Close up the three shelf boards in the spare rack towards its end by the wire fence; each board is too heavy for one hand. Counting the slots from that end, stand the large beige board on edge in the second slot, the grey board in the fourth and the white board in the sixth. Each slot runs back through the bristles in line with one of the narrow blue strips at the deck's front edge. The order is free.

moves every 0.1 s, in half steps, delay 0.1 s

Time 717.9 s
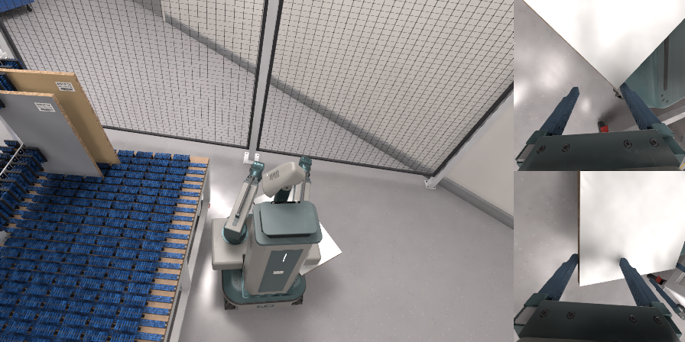C552 R594955562472592471420461455080e607897556 L534957545496595470484470406080e529897540

R475492509 L502500527503492488500
R476492507 L504498528503492488500
R478492505 L504498526504492491500
R479492503 L505500522504492493500
L507500516503492495500
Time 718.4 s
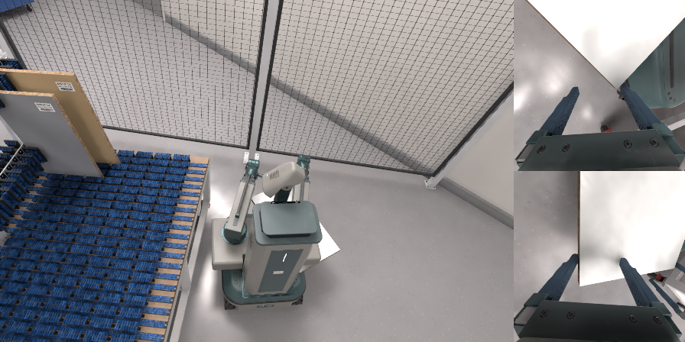C552 R592955566472592471420461454080e606897559 L532957549504596471484472405080e524897543

hold
L511498513
hold
hold
R482492496 L510500517503494497500
R482492500 L510500521503494495500
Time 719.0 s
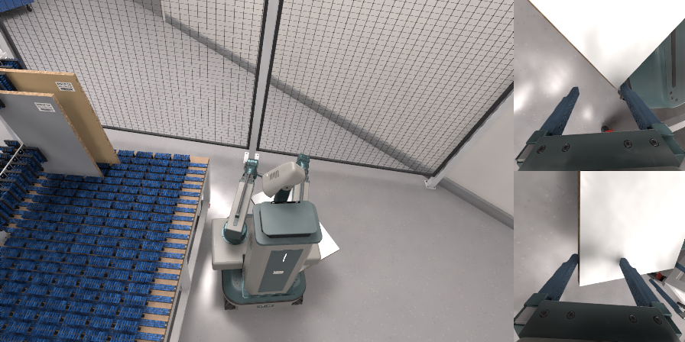C552 R591955566472592471420461454080e606897560 L532957550505596471484472405080e524897544

R481492504 L508500527
R480492508 L507498530504494493500
R480492514 L507498539
R481492518497502505500 L509498543503494495500
R483492521497504505500 L508498545503494495500
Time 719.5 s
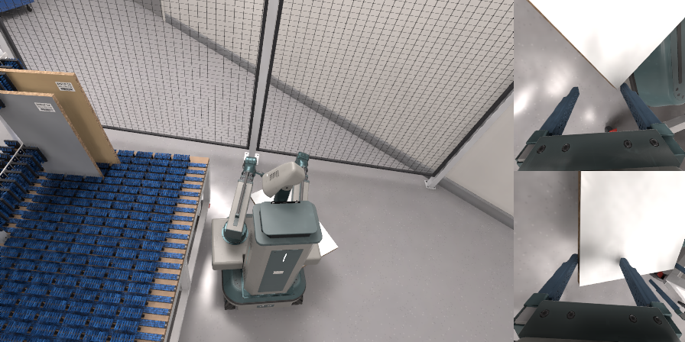C552 R591955571472592471419461455080e605897564 L531957555507595471483473405080e522897549

R483492521499504506500 L510498547504496493500
R485492521499504506500 L511498550
R487492522 L511498550503498497500
R487492522499504506500 L513498550
R489492522499504506500 L515498549503498497500
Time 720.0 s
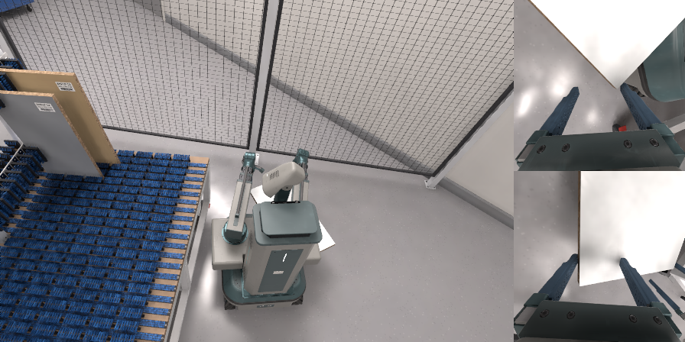C552 R591955579471592472418461458080e606897571 L530957565508595471480473406080e521897559

R493492521497506505500 L517498549503500497500
R495492519497506505500 L522498548502500499500
R498492516499506506500 L524498547502500499500
R501492515499506506500 L524498547503500497500
R499492514499508504500 L524498547503500497500
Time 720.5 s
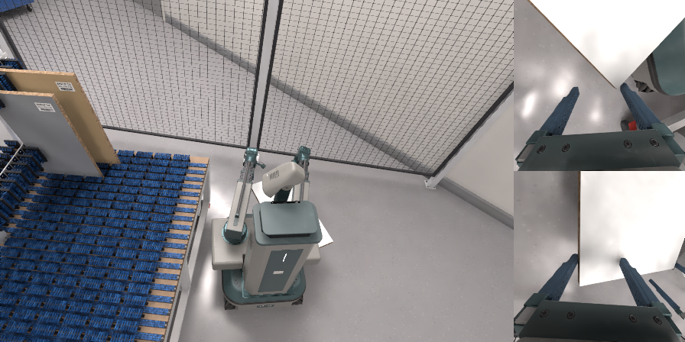C552 R594955585469591474416461462080e609897577 L533957574507595471474473407080e524897568

R497492514499508504500 L522498546503500497500
R495492513499508506500 L520498546503502497500
R493490511497506505500 L519498543502502499500
R490490508497506505500 L517498535502500499500
R489490502 L516498528
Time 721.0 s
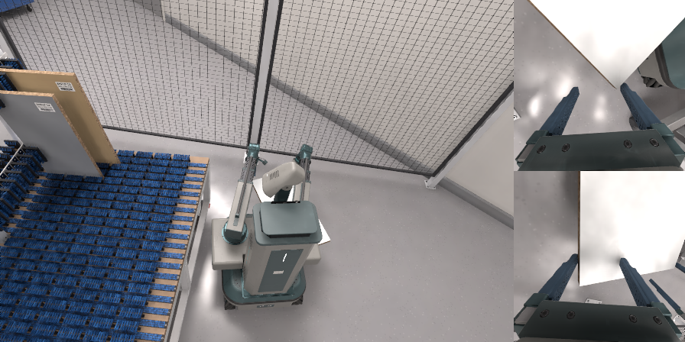C552 R596955590468592476414461467080e612897581 L535957583505595471469473409080e527897577

R486490497 L514498520503496497500
hold
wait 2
R487492495499500504500 L506498508
R491494496500500502500 L503498505502494499500
R496496499500500500500 L500498502
